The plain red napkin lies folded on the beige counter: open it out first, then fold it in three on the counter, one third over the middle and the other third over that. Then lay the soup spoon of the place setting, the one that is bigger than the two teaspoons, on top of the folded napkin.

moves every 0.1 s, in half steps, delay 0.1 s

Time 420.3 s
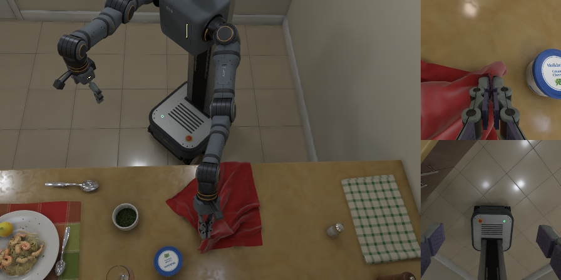C563 R414766428500600500425500566106e436736502 L520800313502577436408476468002e535781426

L476548482493508503500
L481546485493508503500
L483540487494506503500
L488530492494506503500
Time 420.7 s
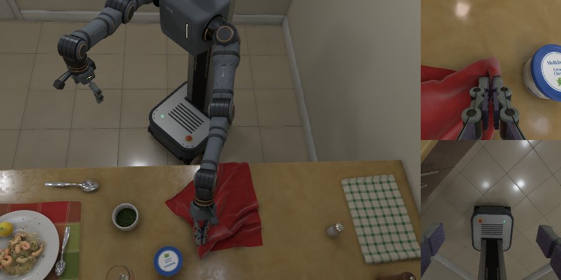C563 R414766428500600500425500566106e436736502 L517807310498575434407474473002e534782426

L491522496
L494512499
hold
hold
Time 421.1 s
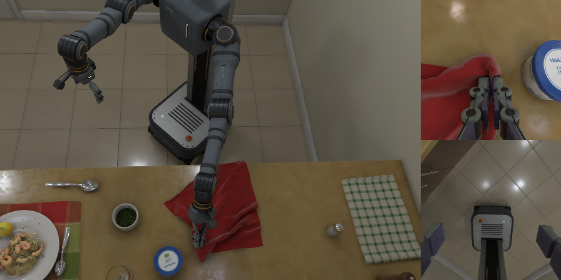C563 R414766428500600500425500566106e436736502 L515812308496574432407472475002e533783426

hold
hold
hold
hold
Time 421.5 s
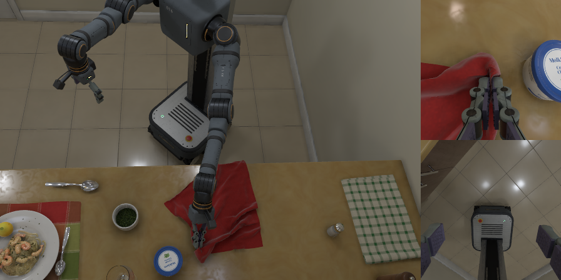C563 R414766428500600500425500566106e436736502 L515812308496573432407472476002e533783426

hold
L502496508
hold
hold
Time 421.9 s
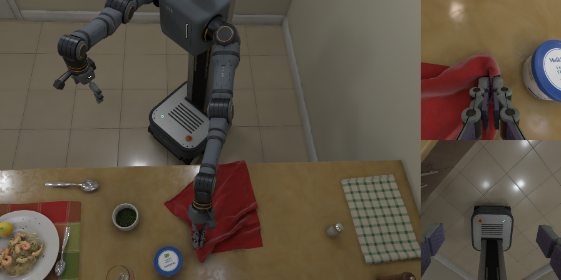C563 R414766428500600500425500566106e436736502 L515812308496574432407472476002e533783426

hold
hold
hold
hold
